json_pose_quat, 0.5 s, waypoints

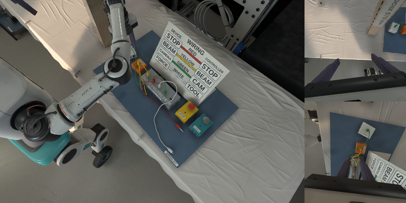R 567 -184 240, -4 -17 -99, 97 -23 0, 38. L 408 336 365, 29 0 -96, 0 -100 0, 128. Base. Camera 153 -604 976, 30 20 -93, 56 -83 0
{"right": {"position": [0.567, -0.184, 0.240], "rotation": [0.054, 0.780, 0.620, -0.067], "gripper": 0.038}, "left": {"position": [0.408, 0.336, 0.365], "rotation": [0.000, 0.989, 0.000, 0.148], "gripper": 0.128}, "base": [0.000, 0.000, 0.000]}

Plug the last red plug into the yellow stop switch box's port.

{"right": {"position": [0.531, -0.279, 0.246], "rotation": [-0.001, 0.924, 0.381, 0.008]}}
